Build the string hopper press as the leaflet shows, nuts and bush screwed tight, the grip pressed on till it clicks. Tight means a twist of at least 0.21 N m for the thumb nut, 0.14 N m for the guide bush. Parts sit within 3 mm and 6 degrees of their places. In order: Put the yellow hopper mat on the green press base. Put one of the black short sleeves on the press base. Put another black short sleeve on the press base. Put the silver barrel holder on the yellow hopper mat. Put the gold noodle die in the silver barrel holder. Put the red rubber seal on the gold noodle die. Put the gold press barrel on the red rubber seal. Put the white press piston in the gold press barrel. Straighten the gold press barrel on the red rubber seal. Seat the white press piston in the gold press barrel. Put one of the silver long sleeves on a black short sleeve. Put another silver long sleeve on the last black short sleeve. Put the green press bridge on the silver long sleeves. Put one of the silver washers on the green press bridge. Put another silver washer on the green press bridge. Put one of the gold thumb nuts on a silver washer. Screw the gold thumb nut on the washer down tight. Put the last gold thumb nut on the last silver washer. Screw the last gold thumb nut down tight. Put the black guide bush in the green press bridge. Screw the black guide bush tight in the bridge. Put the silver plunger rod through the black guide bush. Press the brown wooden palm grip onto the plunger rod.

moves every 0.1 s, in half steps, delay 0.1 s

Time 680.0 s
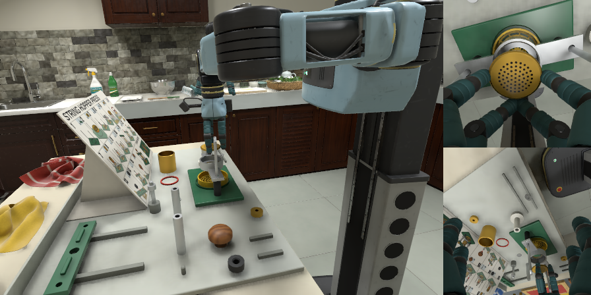C520 R493531493492597477595500469112t518434631i519566631m481566631r481434631e558493551 L495559420503600501502499600050t518531631i519465631m481495631r481506631e512498346

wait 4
L501498498
hold
hold
L500502500
L500506500
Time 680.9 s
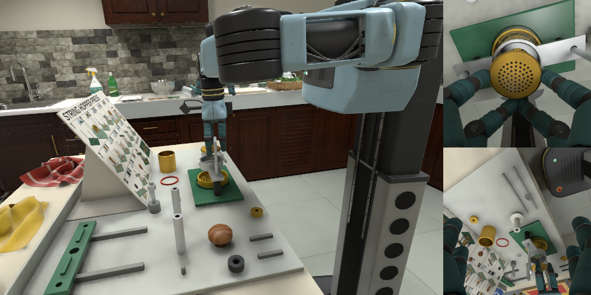C520 R493531493492597477595500469112t518434631i519566631m481566631r481434631e558493551 L495560420503600501502499600050t518531631i519465631m481495631r481506631e512498346

L501512502
L502518501
L502520499
L504518499
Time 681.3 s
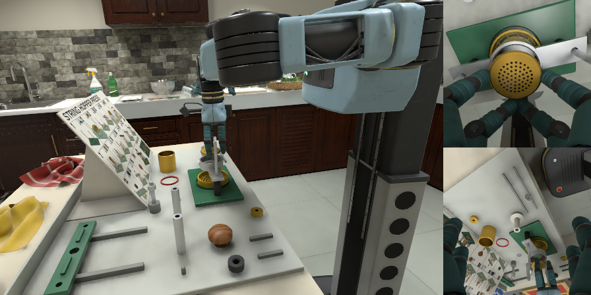C520 R493531493492597477595500469112t518434631i519566631m481566631r481434631e558493551 L495562421503600501502499600050t518531631i519465631m481495631r481506631e512499347

L504514499
L502508499
hold
hold
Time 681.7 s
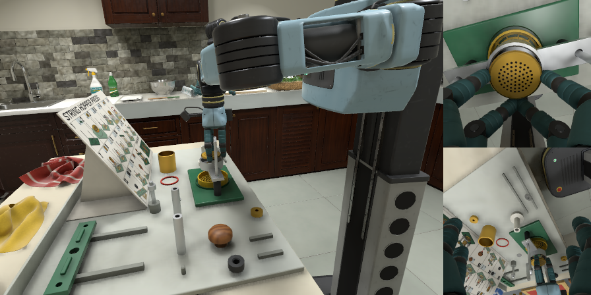C520 R493531493492597477595500469112t518434631i519566631m481566631r481434631e558493551 L495565421503600501502499600050t518531631i519465631m481495631r481506631e512500347

hold
L501500498
L504502499
hold
L504502499
L501502498
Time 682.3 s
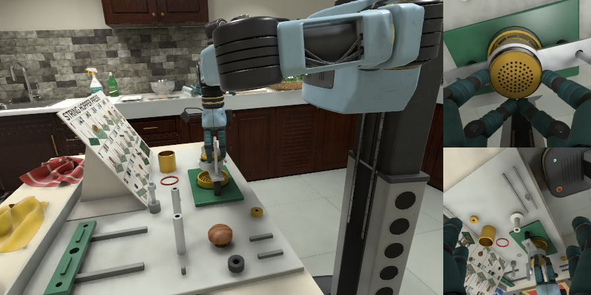C520 R493531493492597477595500469112t518434631i519566631m481566631r481434631e558493551 L495565421503600501502499600050t518531631i519465631m481495631r481506631e512500347

L501504498
hold
L501504498
L501498498
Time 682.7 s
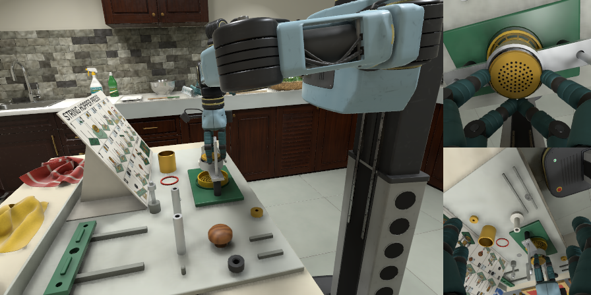C520 R493531493492597477595500469112t518434631i519566631m481566631r481434631e558493551 L495566421503600501502499600050t518531631i519465631m481495631r481506631e512501347

hold
hold
hold
hold
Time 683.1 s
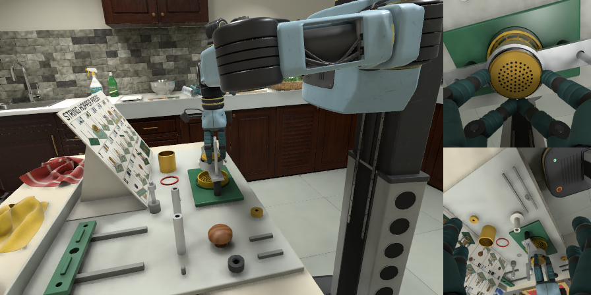C520 R493531493492597477595500469112t518434631i519566631m481566631r481434631e558493551 L494566421503600501502499600050t518531631i519465631m481495631r481506631e512501347

hold
Lt500492499i500514498m500511495r500489495
Lt500497499i500505499m500504498r500496498
Lt500501500i500499500m500499500r500501500
Lt500503500i500497500m500497500r500503500
Lt500505500i500495500m500495500r500505500
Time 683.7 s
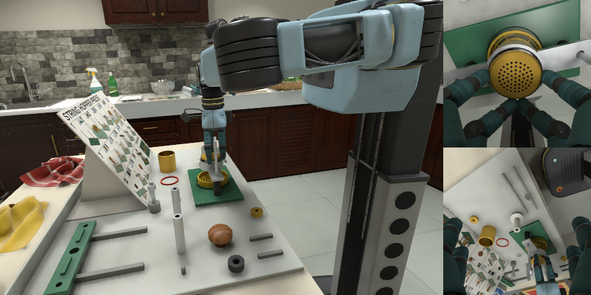C520 R493531493492597477595500469112t518434631i519566631m481566631r481434631e558493551 L494565421503600501502499600052t518532631i519464631m481494631r481507631e512501347

Lt500517500i500484500m500473500r500527500
Lt500512500i500488500m500467500r500532500
Lt500504501i500495500m500471500
Lt500496500i500504499m500484499
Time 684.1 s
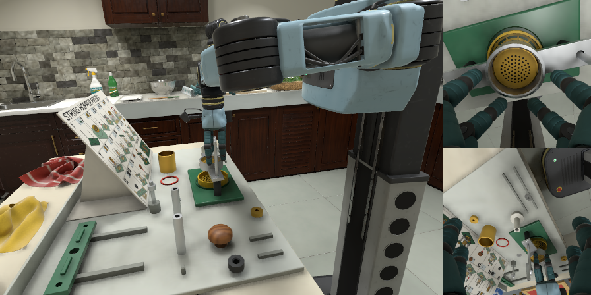C520 R493531493492597477595500469112t518434631i519566631m481566631r481434631e558493551 L494565421503600501502499600077t518545631i519453632m481474632r481526632e512501347

Li500507499
Lt500497500i500506500m500498500
hold
Lr500501500
